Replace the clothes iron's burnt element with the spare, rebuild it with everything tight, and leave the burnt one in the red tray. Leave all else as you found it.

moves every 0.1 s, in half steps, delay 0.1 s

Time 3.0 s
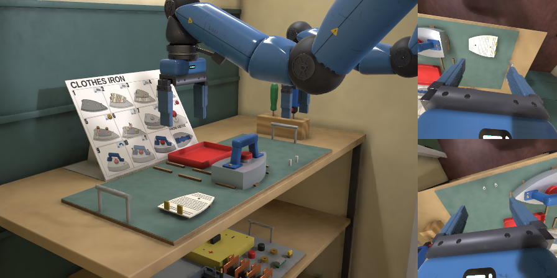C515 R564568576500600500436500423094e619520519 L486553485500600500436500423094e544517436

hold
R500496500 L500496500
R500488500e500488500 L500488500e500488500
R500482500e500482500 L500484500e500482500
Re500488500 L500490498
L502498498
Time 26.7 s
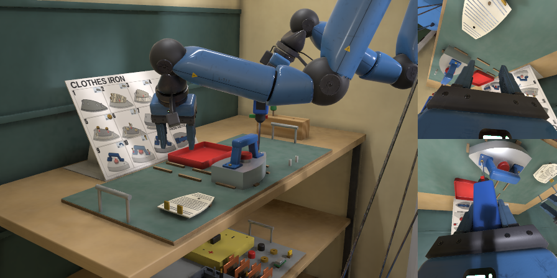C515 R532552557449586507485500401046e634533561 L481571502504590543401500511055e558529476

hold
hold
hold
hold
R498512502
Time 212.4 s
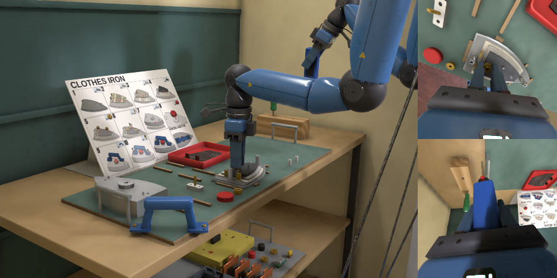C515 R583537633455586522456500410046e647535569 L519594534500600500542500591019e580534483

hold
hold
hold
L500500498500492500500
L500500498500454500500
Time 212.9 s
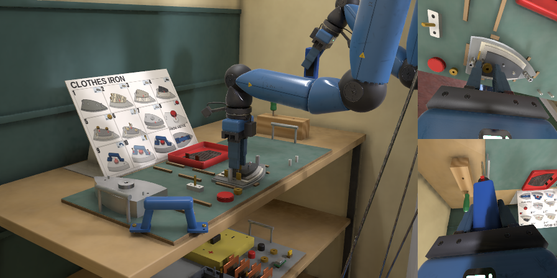C515 R582537633455587522456500410046e647535569 L519594534500600500549500587027e580534483

L500498500500412500500
L500498500500392500500
L500500500500388500500
L500500498500388500500
L500500498500390502500
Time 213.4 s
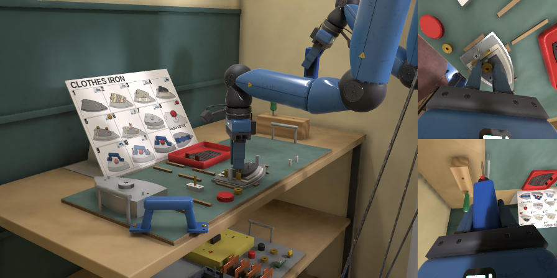C515 R583537633455586522456500410046e647535569 L519595534500600500465500594027e580534483

L502500500500390502500
L502500500500390500500
L500498498500388500500
L500498498500388500500
L500500498500390500500
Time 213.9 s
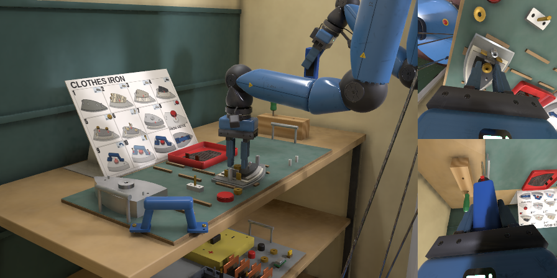C515 R583537633455586522456500410046e647535569 L519594534500600500401500515027e580534483

L500500500500390500500
L500500500500388500500
L500500500500388500500
L500500500502390500500
L500498500502390500500
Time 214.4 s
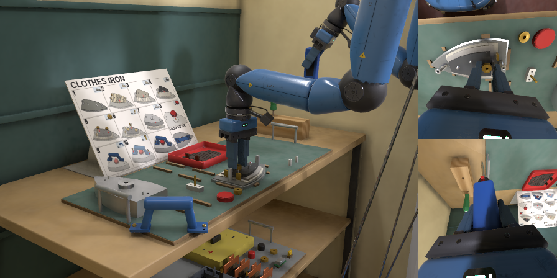C515 R583537633455586522456500410046e647535569 L519595534500600500439500421027e580534483

L500498498500390500500
L500498498500388500500
L500500500500388500500
L500500500500390500500
L500498500500390500500
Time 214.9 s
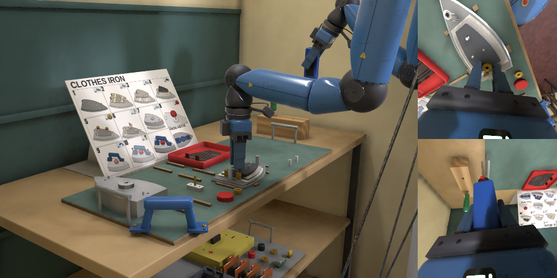C515 R583537633455586522456500410046e647535569 L519595534500600500539500408027e580534483

L500498498500390500500
L500500498500390500500
L502500500500388500500
L502498500500388500500
L500498500500390500473
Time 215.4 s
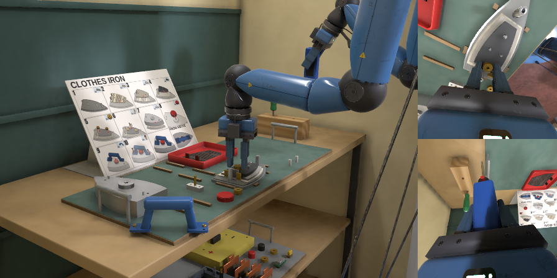C515 R583537633455586522456500410046e647535569 L519594534500600500599500490027e580534483

L500500500500390502500
L500500500500396502500
L500500500500436500500
L498500498500478500500
hold
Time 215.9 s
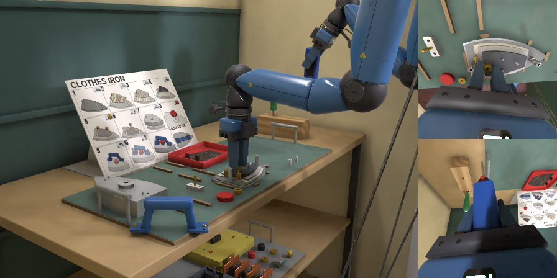C515 R583537633455586522456500410046e648535569 L519594534500600500576500565020e580534483

hold
hold
hold
L498500500500548500500
L498500500500594500500
L498500500502612500500
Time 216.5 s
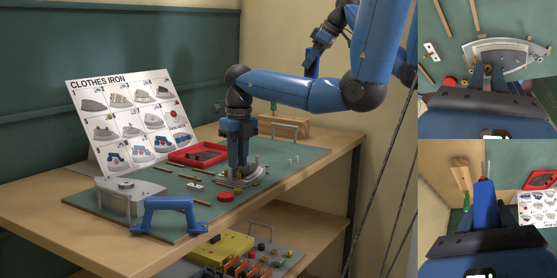C515 R583537633455586522456500410046e648535569 L519594534500600499593500536020e580534483

L498500500502614500500
L498500500500612500500
L498500500500612500500
L498500498500614500500
L498500500500614500500
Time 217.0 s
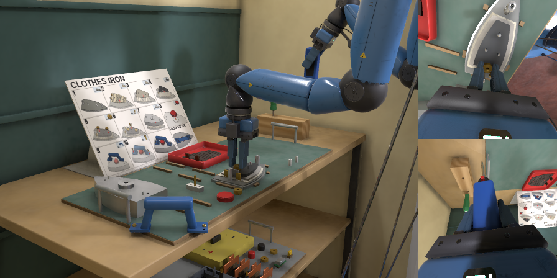C515 R583537633455586522456500410046e648535569 L519594534500600500577500436020e580534483

L498500498500612500500
L498500498500612500500
L500500498500614500500
L500500498500614500500
L500500500500612500500
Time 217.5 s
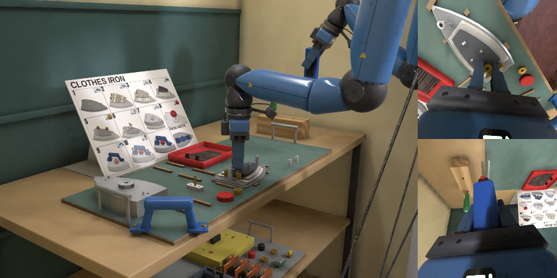C515 R583537633455586522456500410046e648535569 L519595534500600500481500402020e580534483

L500500500500610500500
L498500498500612500500
L498500498500612500500
L498500498500610500500
L498500498500610500500
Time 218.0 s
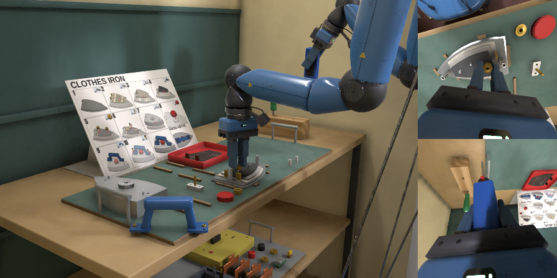C515 R583537633455586522456500410046e648535569 L519595534500600500405500469020e580534483

L498500498500612500500
L498500498500612500500
L498500498500610500500
L498500498500610500500
L498500498500610500500
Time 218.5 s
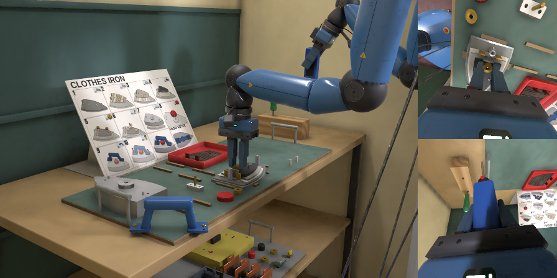C515 R583537633455586522456500410046e648535569 L519595534500600500427500568020e580534483

L498500498500610500500
L498500498500612500500
L498500498500612500500
L498500498500610500500
L498500498500602500514
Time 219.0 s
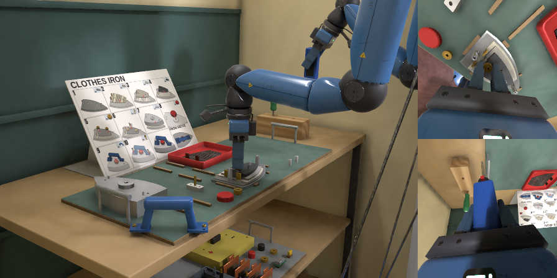C515 R583537633455586522456500410046e647535569 L519595534500600500524500597020e580534483

L498500498500564500507
hold
hold
hold
L502498500
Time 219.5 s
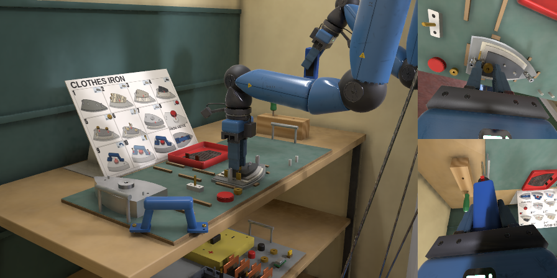C515 R582537633455587522456500410046e647535569 L519595534500600500550500587027e580534483

L502498500500494502500
L500500500500454502500
L500500500500410500500
L500500500500392500500
L500500500500390500500
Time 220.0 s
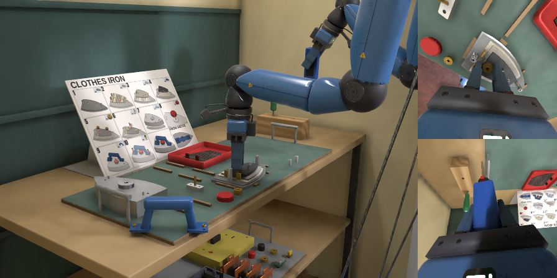C515 R583537633455586522456500410046e647535569 L519595534500600499496500600027e580534483

L500500500502390500500
L500498500500390500500
L500498498500388500500
L500498500500388500500
L500500500500390500500
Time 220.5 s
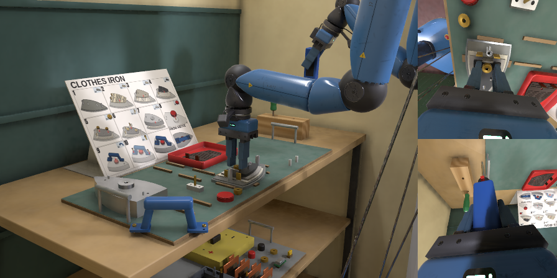C515 R583537633455586522456500410046e647535569 L519595534500600500411500545027e580534483

L500500500500390500500
L500498498500388500500
L500498498500388500500
L502500500500390500500
L502500500500390500500
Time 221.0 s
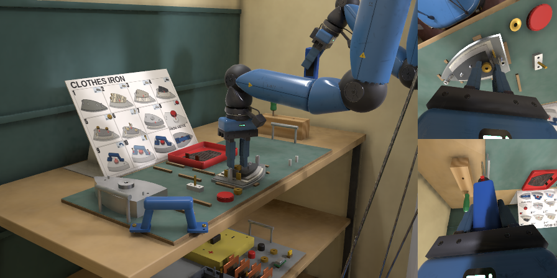C515 R583537633455586522456500410046e647535569 L519595534500600500417500444027e580534483

L500500500500388500500
L500500498500388500500
L500500498500390500500
L500500500500390500500
L500500500500390500500
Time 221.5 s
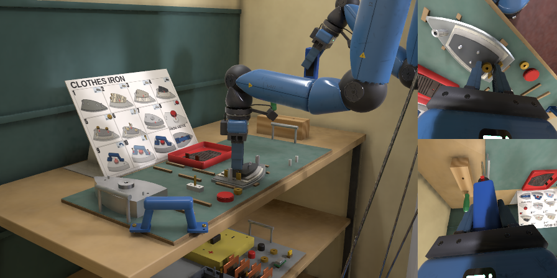C515 R583537633455586522456500410046e647535569 L519595534500600500508500400027e580534483

L500498500502388500500
L500498500502388500500
L500498498500390500500
L500500498500390500500
L502500500500390500500
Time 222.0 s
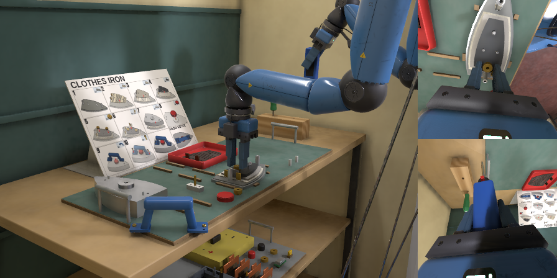C515 R583537633455586522456500410046e647535569 L519595534500600500591500459027e580534483

L502500500500390500500
L500498500500388500473
L500498500500388500500
L500500500500398500500
L500500500500436500500
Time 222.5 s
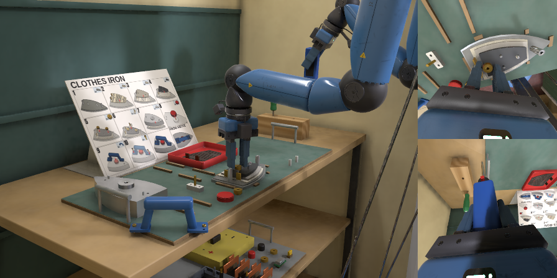C515 R583537633455586522456500410046e648534569 L519595534500600500582500557021e580534483

hold
hold
hold
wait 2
L498500498500546500500
L498500498500594500500
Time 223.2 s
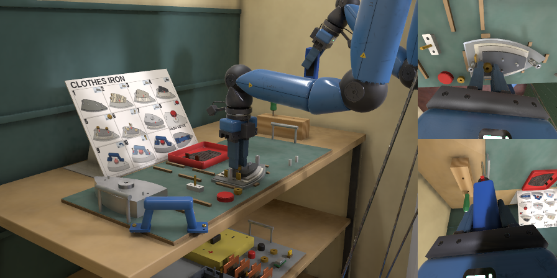C515 R583537633455586522456500410046e648535569 L519595534500600500584500554021e580534483

L498500498500612500500
L498500498500612500500
L498500500500612500500
L498500500500614500500
L498500500500614500500
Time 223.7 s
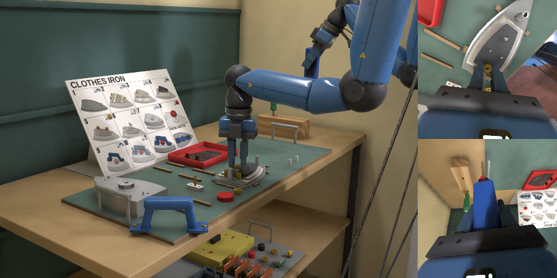C515 R583537633455586522456500410046e648535569 L519595534500600500593500464021e580534483

L498500498500614500500
L498500498500614500500
L498498498500612500500
L498498498500612500500
L498498498500614500500
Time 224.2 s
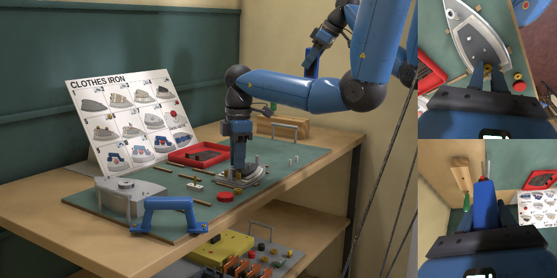C515 R583537633455587522456500410046e648535569 L519595534501600500503500400021e580534483

L498498498500614500500
L498498498500612500500
L498498498500612502500
L498498498500614500500
L498498498500614500500
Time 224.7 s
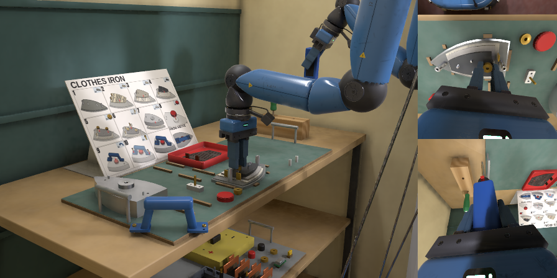C515 R583537633455586522456500410046e648535569 L519595534500600500414500449021e580534483

L498500496500612500500
L498500498500612500500
L498500498500612500500
L498500498500612500500
L498500498500612500500
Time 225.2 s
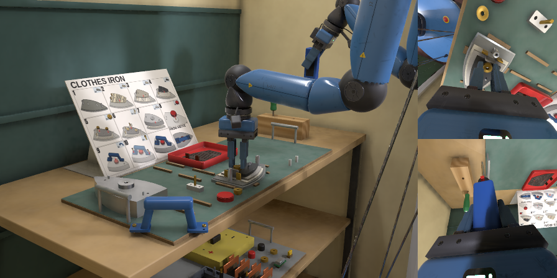C515 R583537633455586522456500410046e648534569 L519595534501600500414501551021e580534483

L498500498500612502500
L498500498500612502500
L498500498500612500500
L498500498500612500500
L498500498500612500500
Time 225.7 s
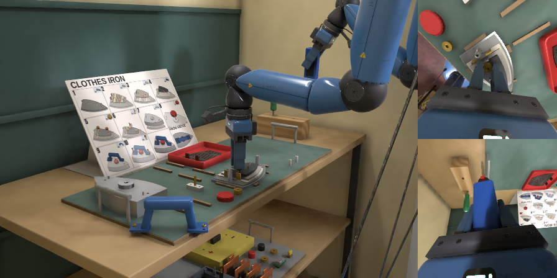C515 R583537633455586522456500410046e648535569 L519595534500600500502500600021e580534483

L498500498500604502515
L498500500500566502507
L498500500500524500500
hold
hold
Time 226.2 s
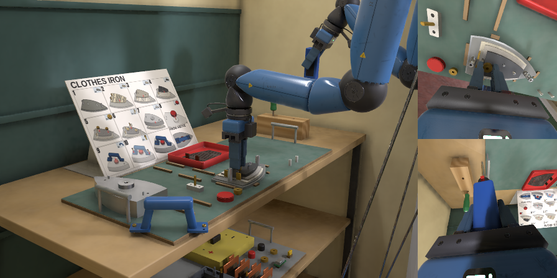C515 R583537633455586522456500410046e648535569 L519595534500600500550500587021e580534483

hold
hold
hold
L500500498500492500500
L500498498500454500500
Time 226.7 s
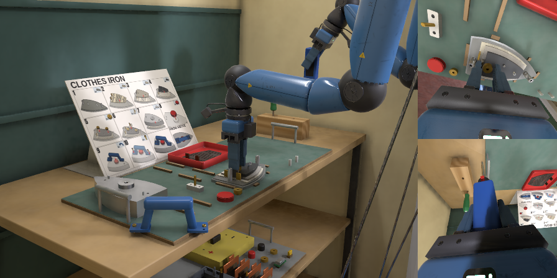C515 R582537633455587522456500410046e647535569 L519595534500600500548500588028e580534483

L500498500500412500500
L500500500500392500500
L500500500500390500500
L502498500500390500500
L502498498500388500500
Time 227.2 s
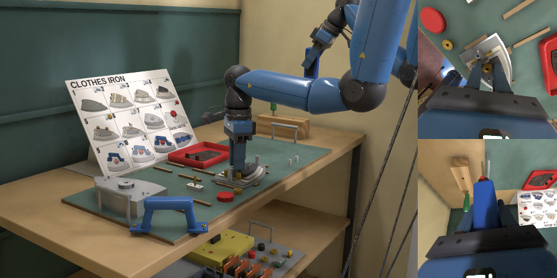C515 R583537633455586522456500410046e647535569 L519595534500600500455500590028e580534483

L500500498500388500500
L500500498500390500500
L500500500500390500500
L500500500500390500500
L500500500500388500500
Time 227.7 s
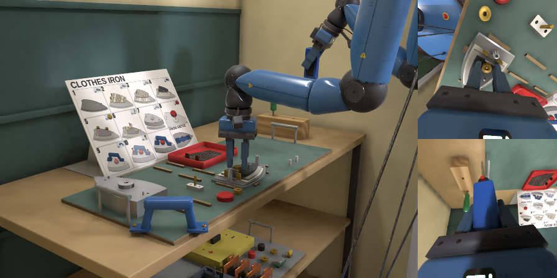C515 R583537633455586522456500410046e648535569 L518595534500600500400500505028e580534483

L502500498500388500500
L502498498500390500500
L500498500500390500500
L500500500500390500500
L500500500500388498500
